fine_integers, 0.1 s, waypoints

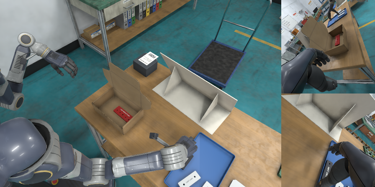R 476 -412 926, 2 1 -100, 100 1 2, 96, tips 15 -11 123, 21 104 125, 4 104 125, -12 105 122, -28 103 103. L 359 254 1016, 14 -12 -98, -43 89 -17, 60, tips 15 -9 125, 21 -84 125, 4 -84 126, -12 -85 122, -27 -87 109. Base. Camera 150 -492 1708, 44 43 -79, 69 -72 0
47553,-41239,92579,22041,22223,343,9600,1479,-1055,12346,2128,10424,12460,393,10434,12550,-1242,10492,12203,-2828,10314,10298,35892,25418,101593,-6849,29465,-2309,5966,1491,-949,12470,2111,-8414,12548,436,-8415,12586,-1247,-8481,12150,-2728,-8723,10913,0,0,0

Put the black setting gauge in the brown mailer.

48072,-43628,91052,21843,22444,281,9553,1497,-1066,12343,2120,10342,12509,401,10337,12543,-1234,10397,12200,-2824,10332,10306,35884,25464,101576,-6850,29465,-2310,5999,1499,-930,12469,2108,-8435,12548,439,-8435,12589,-1243,-8523,12151,-2729,-8736,10915,24,-39,4
